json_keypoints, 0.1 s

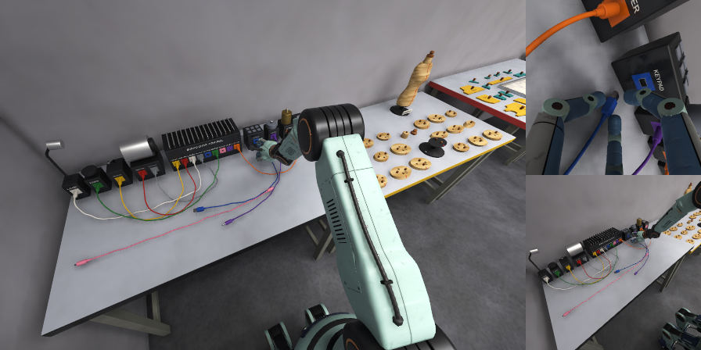R 734 -79 32, 80 11 -59, 42 -80 43, 28, tips 0 -19 146, 20 11 147, -20 14 147. Base. Camera 47 181 681, 62 -24 -75, -37 -93 0
{"arm": {"points": [637.7, -91.3, 102.7, 723.8, -59.4, 21.8, 744.2, -97.8, 42.7], "thumb": [0.0, -19.2, 146.4], "index": [19.8, 11.3, 147.1], "middle": [-20.1, 13.6, 147.0]}, "base": [0.0, 0.0, 0.000]}

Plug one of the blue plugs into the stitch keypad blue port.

{"arm": {"points": [637.8, -91.2, 101.3, 723.1, -58.1, 19.5, 744.8, -98.9, 41.6], "thumb": [0.0, -19.3, 146.4], "index": [20.1, 11.4, 147.5], "middle": [-25.6, 7.6, 148.5]}}
